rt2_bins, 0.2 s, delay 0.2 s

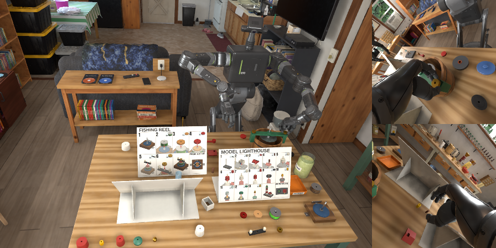R 521 -254 283, 14 1 -99, 98 10 14, 41, tips 15 19 124, 24 75 125, 6 75 125, -10 40 66, -21 40 59. L 531 141 209, -1 -2 -100, 64 76 -2, 19, tips 15 -29 124, 24 -63 125, 6 -64 126, -10 -43 56, -22 -41 51. Base. Camera 1710 -743 1161, -80 15 -58, 14 99 6

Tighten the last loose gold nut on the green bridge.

0 128 128 128 128 128 128 145 128 128 128 128 128 128 128 128 128 128 128 128 128 128 128 127 128 128 128 128 159 192 128 130 128 128 127 128 129 126 128 128 128 128 128 128 128 128 128 128
